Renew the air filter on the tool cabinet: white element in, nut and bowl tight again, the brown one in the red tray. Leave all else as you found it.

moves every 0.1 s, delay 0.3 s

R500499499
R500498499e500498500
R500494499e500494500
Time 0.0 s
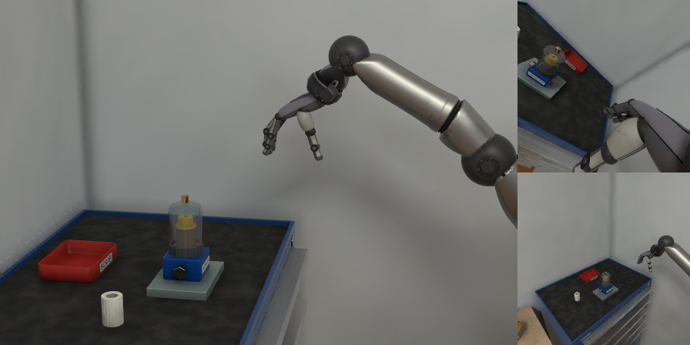C515 R513587603500600500410500543081t513490603i518589604m503590605r489590602e596584581

R501487499e501487500
R501480499e501480500
R501473499e498477501
R500467499e490481504
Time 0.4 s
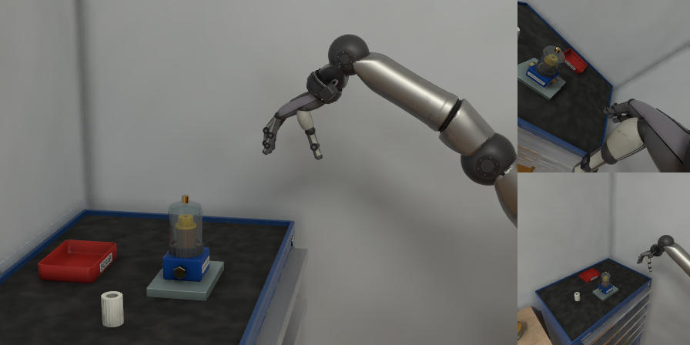C515 R513586603500600500410500543081t513490603i518589604m503590605r489590602e595584581

R500464499e485485506
R500466499e490480504
R500469499e496475501
R500470499e499472500
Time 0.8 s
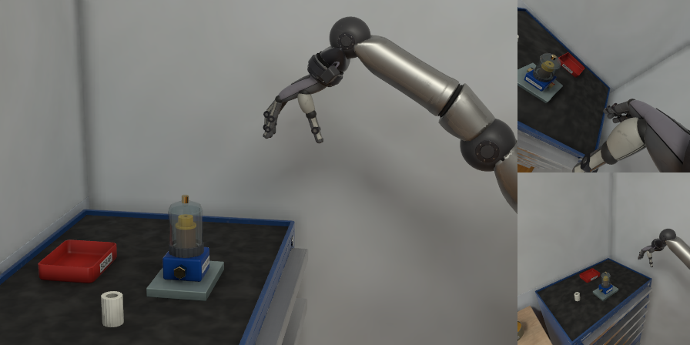C515 R513577603500600500410500543081t513490603i518589604m503590605r489590602e595578581

R501470499e500470500
R501469499e498473501
R500471499e502469499
R500469499e497473501
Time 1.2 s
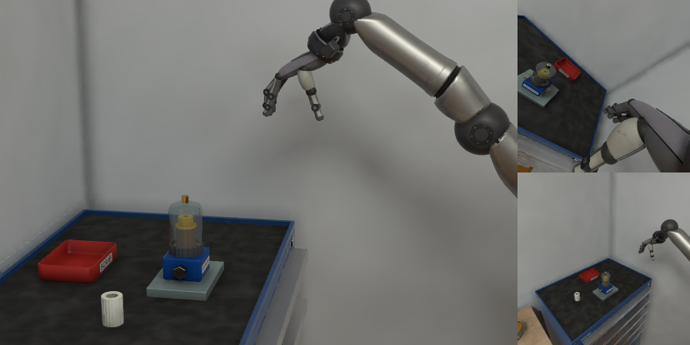C515 R513567603500600500410500543081t513490603i518589604m503590605r489590602e592571582

R500470499e501469500
R501470499e501469500
R501471499e503469499
R501471499e500471500
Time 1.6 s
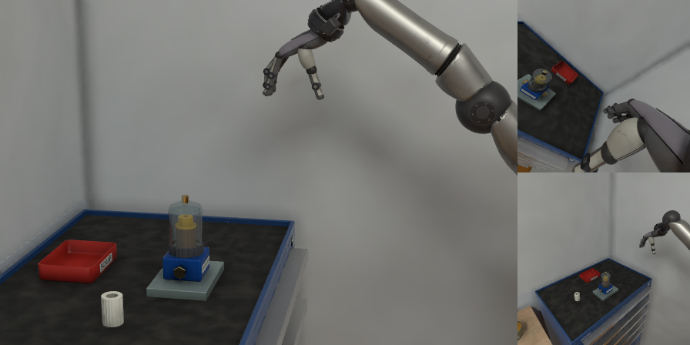C515 R513558603500600500410500543081t513490603i518589604m503590605r489590602e592562582

R500471499e501471499
R500471499e500471500
R500471499e501470499
R500473499e508464497
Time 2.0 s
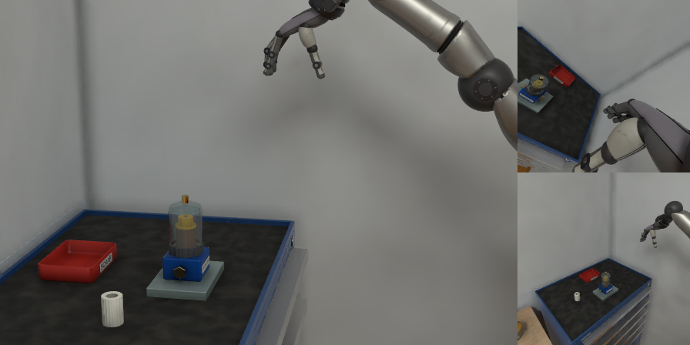C515 R513549603500600500410500543081t513490603i518589604m503590605r489590602e592552582

R501478499e513461495
R501486499e511471496
R501492499e506484497
Re502495499
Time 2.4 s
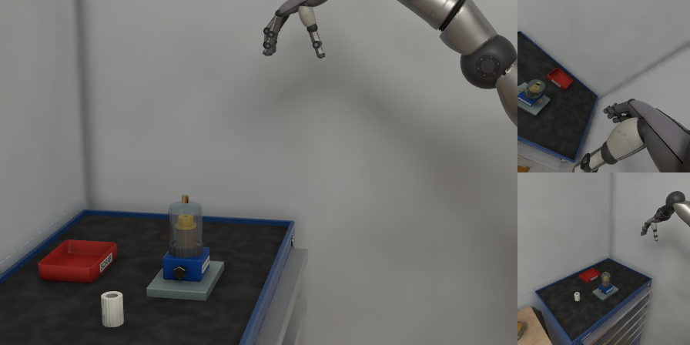C515 R513540603500600500410500543081t513490603i518589604m503590605r489590602e594540581

hold
hold
hold
B501500501
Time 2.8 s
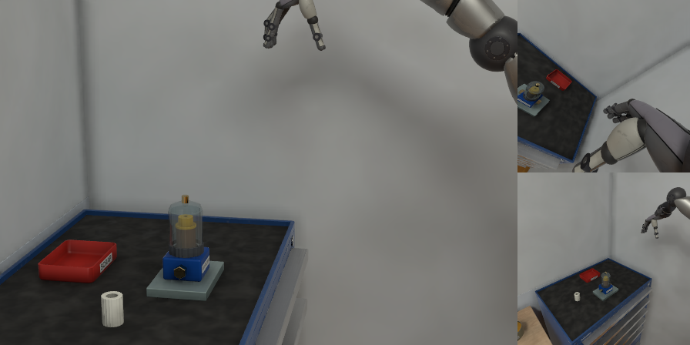C515 R513538603500600500410500543081t513490603i518589604m503590605r489590602e595536581

B506503507
B516508519
B529514533
B539519546
B547523556
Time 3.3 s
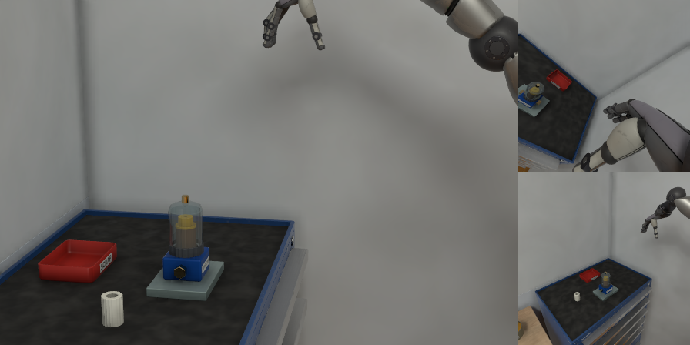C515 R512538601499600500409500542081t513490603i518589604m503590605r489590602e591536579

B553527563
B557529567
B557529568
B554528566
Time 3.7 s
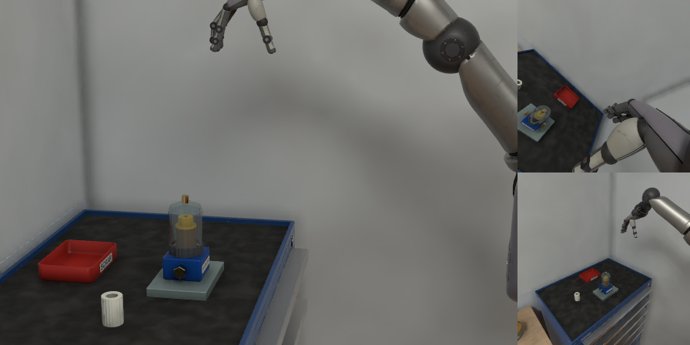C515 R482538582500600500404500529081t513490603i518589604m503590605r489590602e562536571

B549525560
B543521551
B534516540
B522511527
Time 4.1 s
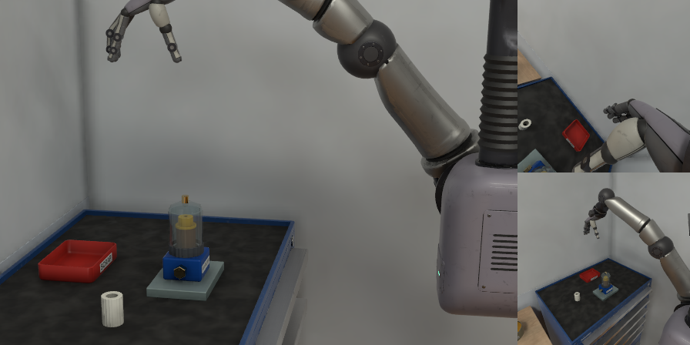C515 R451538552500600500401500511081t513490603i518589604m503590605r489590602e536536558

B510505513
hold
hold
hold
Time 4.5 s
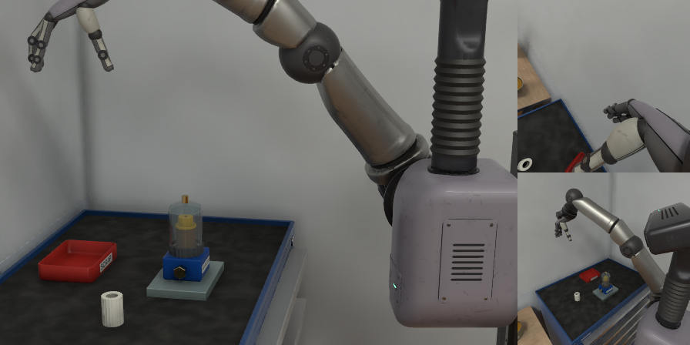C515 R432538528501600500400501499081t513490603i518589604m503590605r489590602e517535545

hold
hold
hold
hold
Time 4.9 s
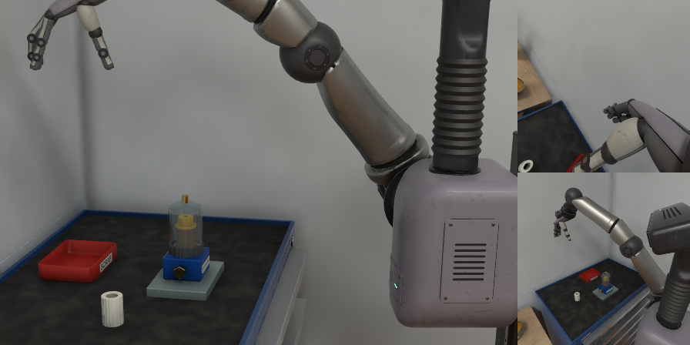C515 R434538528500600500400500499081t513490603i518589604m503590605r489590602e516536544

R502499500
R501501501500501500500
R500504508499503498500
R500510519498507495500
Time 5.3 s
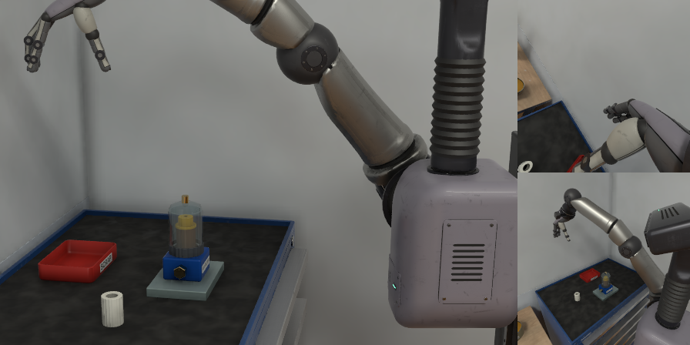C515 R433538528500600500400500499081t513490603i518589604m503590605r489590602e516536545

R500518532497511491500e500498518
R502528545496516488500e502495526
R505537554496519485500e504494534
R511545559496521483500e507494540
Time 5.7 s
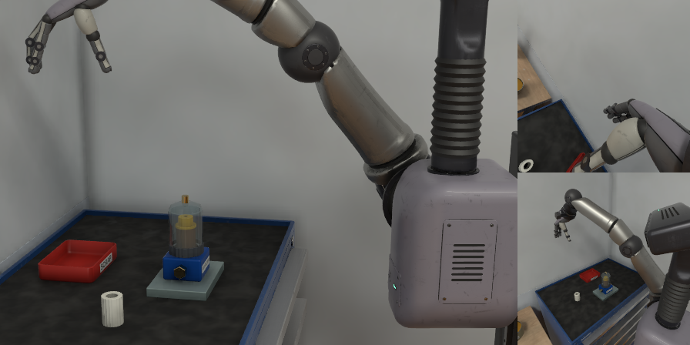C515 R433539530502600499400502501081t513490603i518589604m503590605r489590602e517535545

R518551560497522481500e509495546
R525556557499521480500e511497551
R531558552501519481500e514499555
R537558544503516483500e517503558
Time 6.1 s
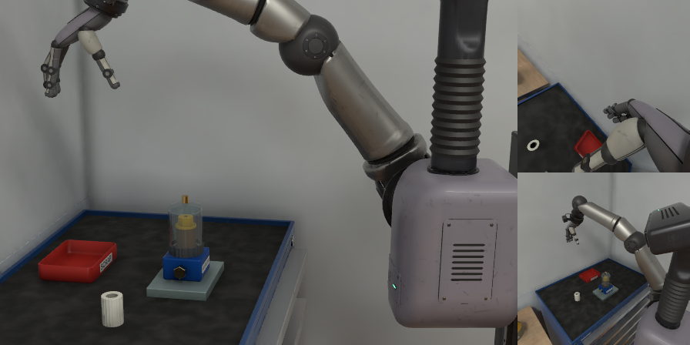C515 R435552548518598491405520522081t513490603i518589604m503590605r489590602e518533558

R540554536505513487500e519507559
R541549527507509492500e521511560
R540541518508505497500e522515558
R538533511509502503500e523519556
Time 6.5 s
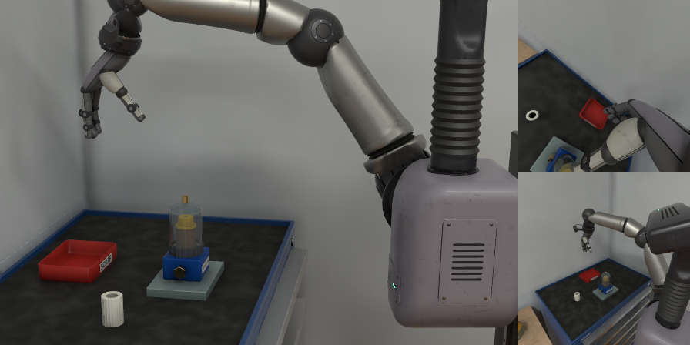C515 R443568562534593486416536540081t513490603i518589604m503590605r489590602e521533572

R534524505509500509500e524523552
R530516501508499514500e524525548
R525509498506498518500e522526543
R521503495505498520500e520526537
